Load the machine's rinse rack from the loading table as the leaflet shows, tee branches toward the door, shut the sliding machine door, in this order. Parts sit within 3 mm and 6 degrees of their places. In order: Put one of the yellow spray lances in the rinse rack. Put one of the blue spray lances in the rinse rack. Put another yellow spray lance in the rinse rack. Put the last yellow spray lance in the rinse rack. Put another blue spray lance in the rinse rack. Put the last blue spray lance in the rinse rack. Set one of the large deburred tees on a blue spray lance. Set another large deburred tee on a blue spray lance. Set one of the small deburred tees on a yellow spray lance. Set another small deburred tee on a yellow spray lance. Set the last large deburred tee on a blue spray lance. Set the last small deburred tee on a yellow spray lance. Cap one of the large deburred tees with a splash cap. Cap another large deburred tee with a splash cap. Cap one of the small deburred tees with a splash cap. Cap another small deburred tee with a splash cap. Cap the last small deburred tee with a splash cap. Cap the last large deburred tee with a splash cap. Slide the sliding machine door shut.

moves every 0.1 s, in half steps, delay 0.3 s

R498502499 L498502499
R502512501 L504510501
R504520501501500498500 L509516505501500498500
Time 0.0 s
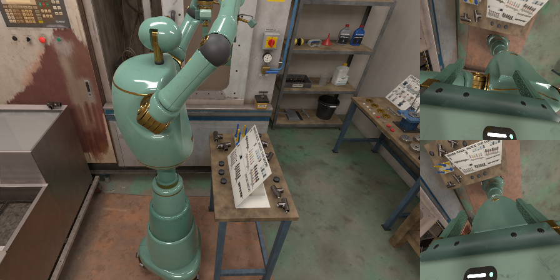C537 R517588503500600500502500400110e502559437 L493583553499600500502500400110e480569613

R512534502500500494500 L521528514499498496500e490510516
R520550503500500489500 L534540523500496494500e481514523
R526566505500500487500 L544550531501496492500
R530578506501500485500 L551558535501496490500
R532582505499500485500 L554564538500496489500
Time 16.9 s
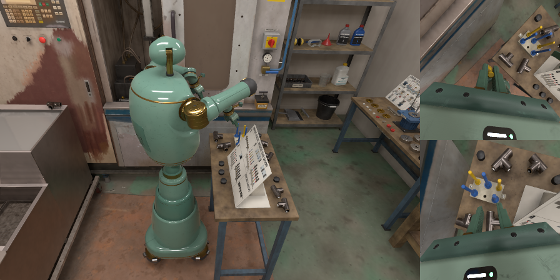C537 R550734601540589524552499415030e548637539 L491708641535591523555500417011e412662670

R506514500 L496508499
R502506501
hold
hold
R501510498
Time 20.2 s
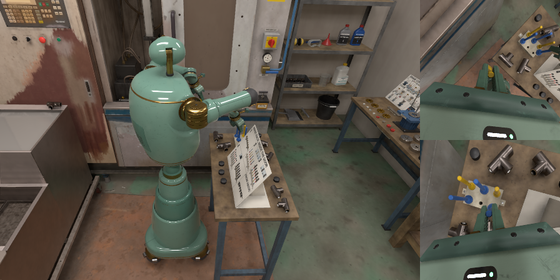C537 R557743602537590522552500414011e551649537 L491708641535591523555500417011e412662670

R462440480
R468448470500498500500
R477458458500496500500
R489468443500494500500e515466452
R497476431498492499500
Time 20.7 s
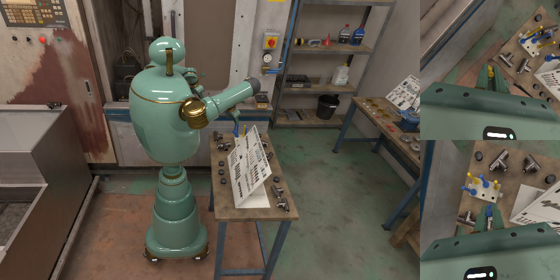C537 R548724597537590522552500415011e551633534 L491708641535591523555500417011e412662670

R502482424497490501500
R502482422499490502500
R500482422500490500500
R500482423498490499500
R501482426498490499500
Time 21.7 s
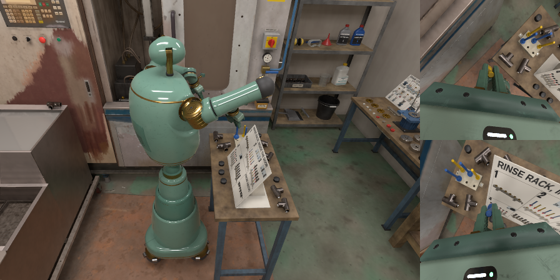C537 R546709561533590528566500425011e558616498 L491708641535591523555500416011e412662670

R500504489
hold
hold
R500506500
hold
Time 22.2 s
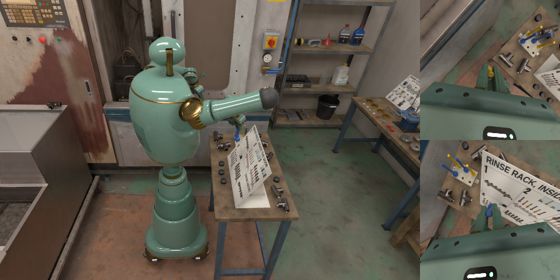C537 R547706553532590529569499427011e559621483 L491708641535591523555500417011e412662670

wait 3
R500506500
hold
hold
R500504500
B500502502
B500506509
B501512517
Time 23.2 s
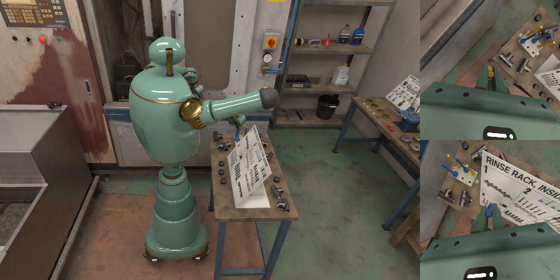C537 R547707553532590529569499427011e559621483 L491708641535591523555500417011e412662670

B501518526
B500524535
B500530544
B500535552
B500540559
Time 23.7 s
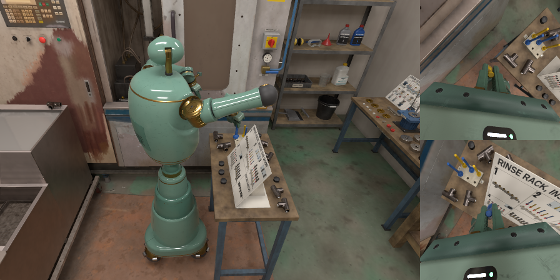C537 R544707561530590531572499431011e559621492 L484708646534591525559500419011e403662672

B500544564
B500548570
B500551574
B499554578
B499555580
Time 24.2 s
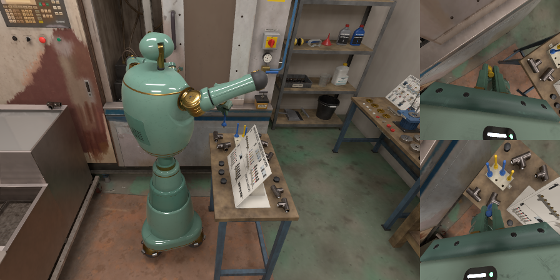C537 R526707596523590536584499446011e555621531 L450708667528591531574500433011e366662676

B499555580
B499555581
B499555580
B499553577
B499551573
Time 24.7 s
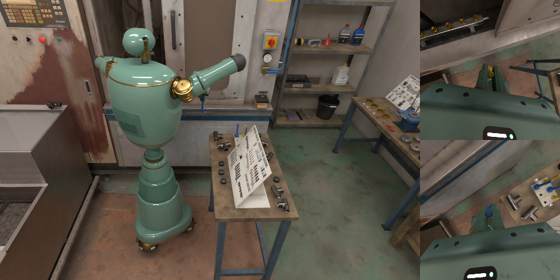C537 R488707639512590541596499473011e535621585 L395708685518591537590500456011e312662669

B500548569
B500544564
B500539558
B500535551
B500530542
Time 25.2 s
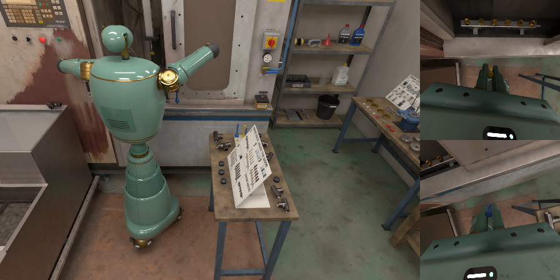C537 R441707668501590543600499501011e501621629 L338708686507591541599500483011e264662648

B500524534
B501517526
B501511517
hold
hold
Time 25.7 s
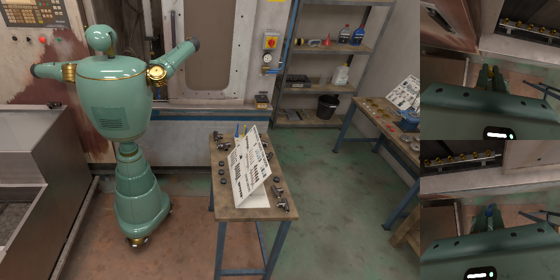C537 R410706678494590542598499517011e474621651 L305708679500591542600500500011e237662628

hold
hold
hold
R498502499 L506504502
L516506508
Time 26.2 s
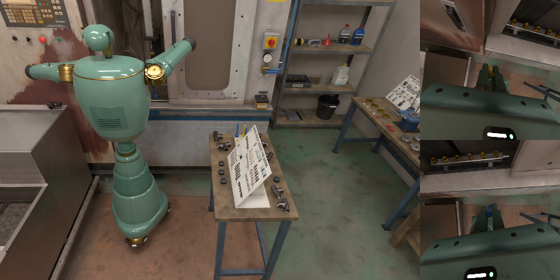C537 R403707680492590542598499521011e469621655 L298708677498591542600500504011e233662624

L533508516500502500500
L546512525
L559514532500504500500
L564516536e550502569
L568518535500504500500e552488569
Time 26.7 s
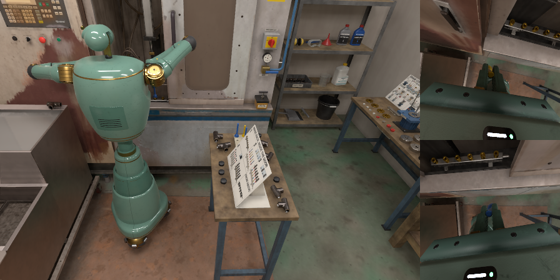C537 R403706680492590542598499521011e469620654 L302709679499591542600500504011e235663629

L570518536e555480566
L572516536501504498500e560478564
L571514538501504498500e562474558
L569518538501504498500e564476553
L569516538501504498500
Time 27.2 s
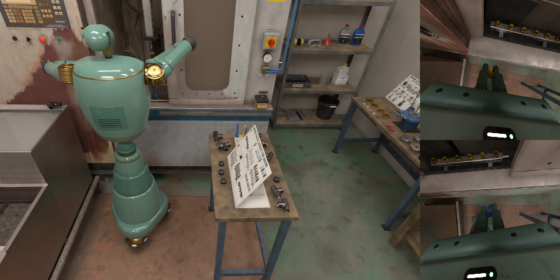C537 R403706680492590542598499521011e469620655 L319712688499591541600500501011e249663647

L568518535500504500500e564494540
L568518537500504500500e566488536
L562520541501504498500
L553522547501504498500
L541530551
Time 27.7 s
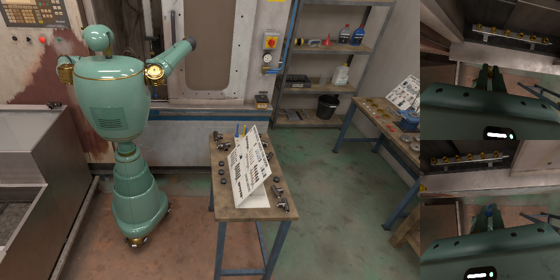C537 R403706680492590542598499521011e469620654 L338715699501591541600500498011e266658661

L530534558
L518536564
L510538567
L505540570
L504542567
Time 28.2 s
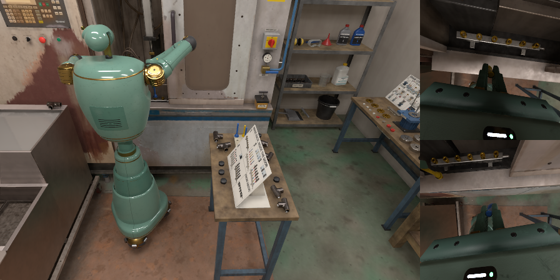C537 R403706680492590542598499521011e469620654 L351721713502591541600500496011e281660667

L506540568
L507538568
L508534562
L506530553e556510499
L504524537
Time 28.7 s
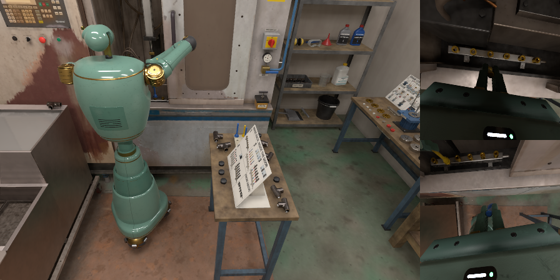C537 R403706680492590542598499521011e469620654 L353730731502591541600500495011e293666669

L500516523
L499512510
hold
hold
hold
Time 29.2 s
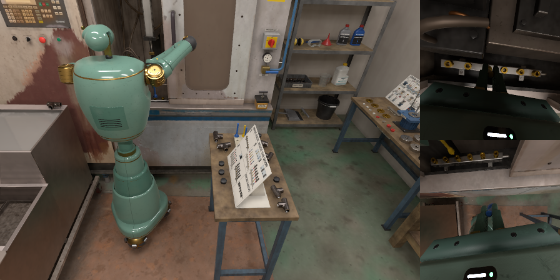C537 R403706680492590542598499521011e469620654 L354736744502591541600500495011e306669668

hold
hold
L496506499
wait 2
L501504498
hold
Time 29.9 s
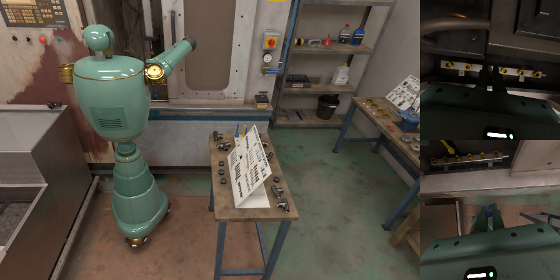C537 R403706680492590542598499521011e469620654 L354736744502591541600500495011e306670668

hold
L500506500
L501508498
L501512498
L501514498
L501514498
L501516498
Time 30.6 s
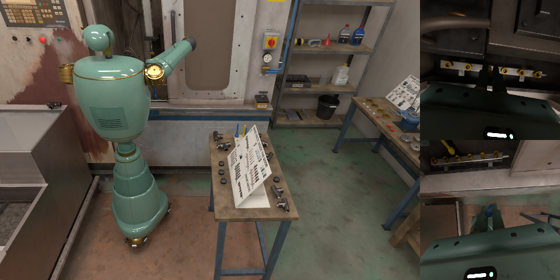C537 R403706680492590542598499521011e469620654 L354737744502591541600499495011e306670668

L501516498
L501516498
L501516498
L503516497
L503514497
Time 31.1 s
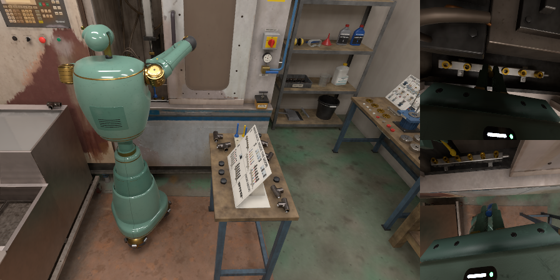C537 R403706680492590542598499521011e469620654 L354740744502591541600500495011e307671668

L501514498
L501516498
L501516498
L500516500
L500518500
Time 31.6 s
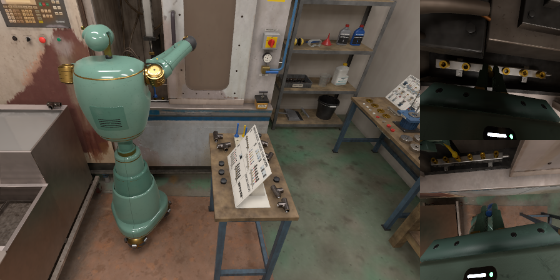C537 R403706680492590542598499521011e469620654 L355742743502591541600500495011e309673667

L501518498
L501516498
L501516498
L501516498
L501516498
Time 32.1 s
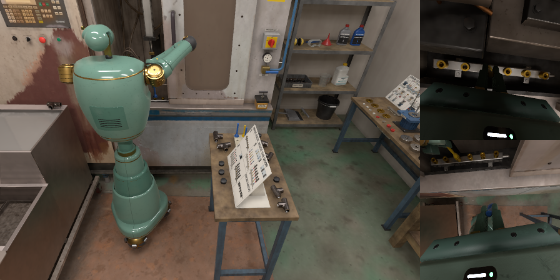C537 R403706680492590542598499521011e469620654 L355746743502591542600500495011e310675667

L501520498
R500502500 L500502500
hold
hold
hold
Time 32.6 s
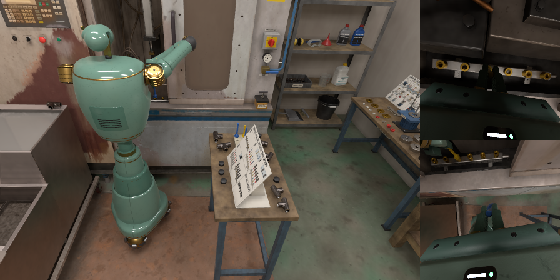C537 R403706680492590542598499521011e469620654 L354747743502591542600500495011e311675666

hold
R500506500
hold
hold
hold
L501504498
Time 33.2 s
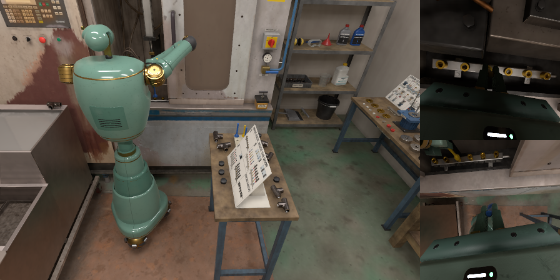C537 R403706680492590542598499521011e469620654 L354747743502591542600500495011e311675666

hold
hold
L501506498
L501508498
hold
L500510500
hold
L500512500
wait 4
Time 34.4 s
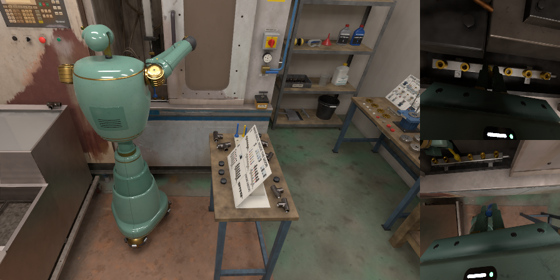C537 R403706680492590542598499521011e469620654 L354747743502591542600500495011e311675666

hold
hold
hold
hold
L500502500500500500500
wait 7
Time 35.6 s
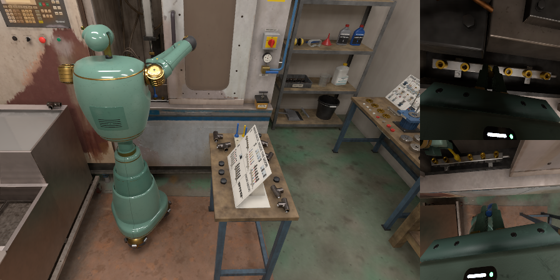C537 R403706680492590542598499521011e469620654 L354747743502591542600500495011e311675666

L501502498500500500521
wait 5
L500502500
L500496500
L501476498
L499458496
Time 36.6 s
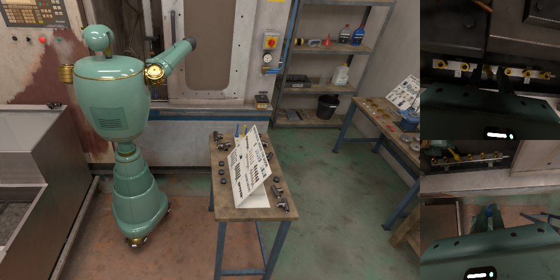C537 R403706680492590542598499521011e469620654 L355746743502591542600500495032e310675666

L496448488
L492446476
L489454460498500499500
L489464443
L488470432
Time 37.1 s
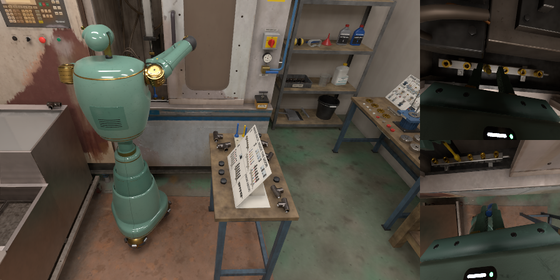C537 R403706680492590542598499521011e469620654 L355737742502591542600500495032e305669668

L486474427
R494506504 L486474425e447478494
R487508512 L486474427
R475512527 L486474427
R464516542500498500500 L486474427
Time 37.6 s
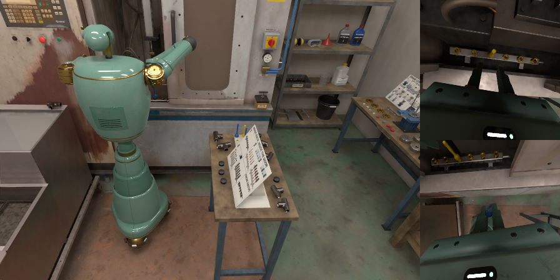C537 R403706680492590542598499521011e469620654 L352727729502591542600500495032e289660669

R452520551 L481476429
R444522554502498501500 L472480435
R441522558502498501500 L456486444498498499500
R442520560501496503500 L444492450498496499500
R444522561 L435496456
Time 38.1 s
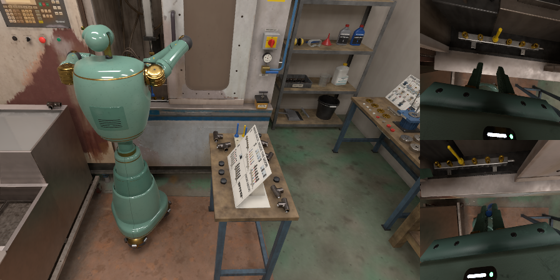C537 R395708688492591541598499522011e461622660 L348717708503591542600499495032e277653667

R449524560 L432500459499496502500e436498464
R456526563500498500500 L429502460499496502500
R466528566 L427502459497496501500
R478532568 L429502460498496499500
R488536570 L429500460500496500500
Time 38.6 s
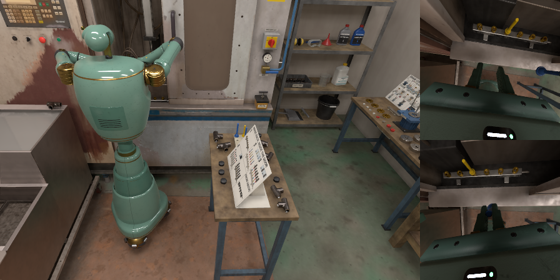C537 R380713704490591541597500524011e446627669 L333713695502591542600499498032e262650659

R491540573 L429498460499496502500
R491540573 L431498461499496502500
R489540573 L436498464499496502500
R489538573 L446498468498496499500
R491534567 L461502478
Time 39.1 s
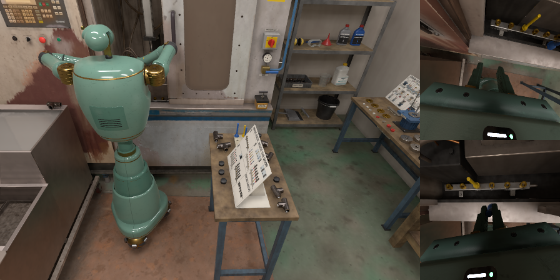C537 R373721723490591541597500525011e436637674 L314711684500591542600499501032e245649644

R492528559 L477504487499498502500
R498522542 L489504494
R501516526
L500506500
hold
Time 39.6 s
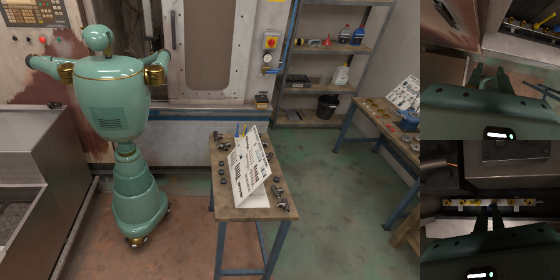C537 R370729741490591541597500525011e425650675 L302710677499591541600499503032e235648631

hold
hold
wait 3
R503504499 L503504499
hold
hold
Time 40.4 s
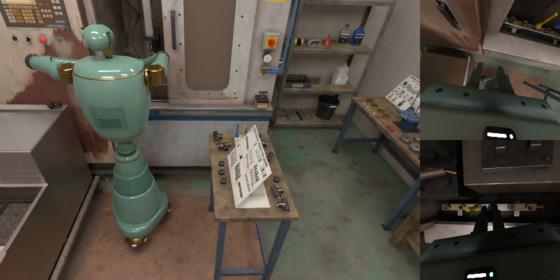C537 R370731744490591541597500525011e423652675 L301710677499591541600500504032e235648630

hold
R500506500
hold
R500508500
R502510501
R502512501
R503514499
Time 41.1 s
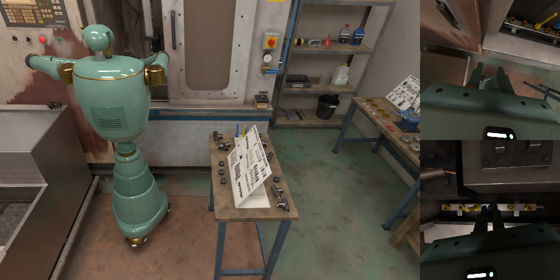C537 R370731744490591541597500525011e423652675 L302710677499591541600500504032e235648631

R503516499
R503516499
R502514501
R502514501
R503516499
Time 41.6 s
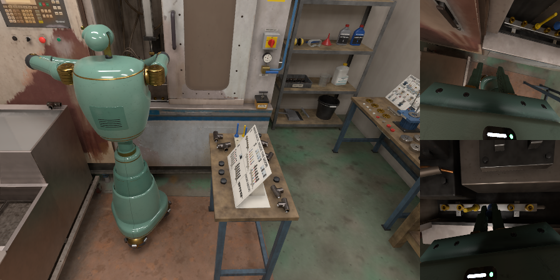C537 R371733745490591541597500525011e423654675 L302710677499591541600500504032e235648631

R501516498
R500516500
R498516499
R500516500
R500516500
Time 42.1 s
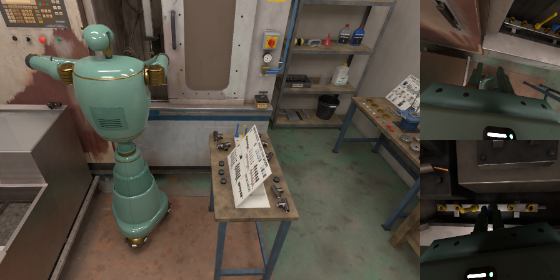C537 R371736745490591541597499525011e422656675 L302710677499591541600500504032e235648631

R501516498
R501516498
R502516501
R503518503
R503518503
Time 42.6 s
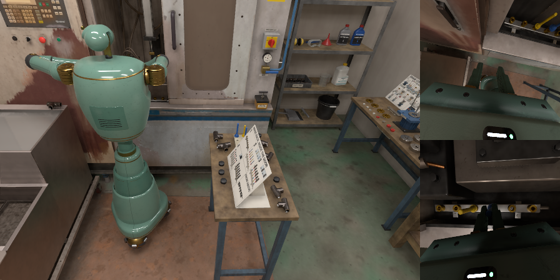C537 R371739745490591541597500525011e421658675 L302710677499591541600500504032e235648631

R504516501503500499500
R504518501
R504518501
R503516503
R505518504
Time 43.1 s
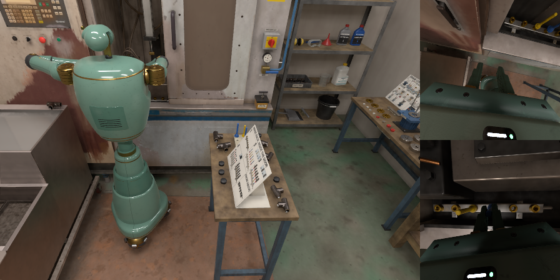C537 R371742745489591541597501525011e421660675 L302710677499591541600500504032e235648631

R501504503 L501502503
R503504503
hold
hold
hold
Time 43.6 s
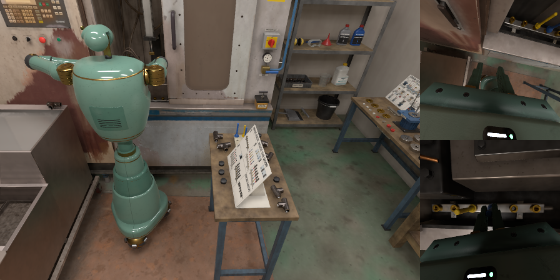C537 R371743744490590542597500525011e420661675 L301710677499591541600500504032e235648631

L502506501
R502502501
hold
hold
hold
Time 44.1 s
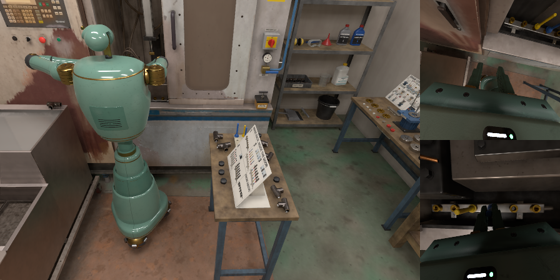C537 R371743744490590541597500525011e420661675 L302709677499591541600500504032e235648631

R502502501500500500521
hold
hold
hold
hold
hold
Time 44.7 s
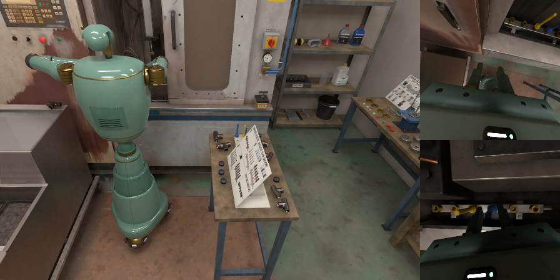C537 R371742745490590542597500525032e420661675 L302710677499591541600500504032e235648631

hold
R502498501
R504486501
R504470499
R503456497
R502448488
R500446477
R501454460
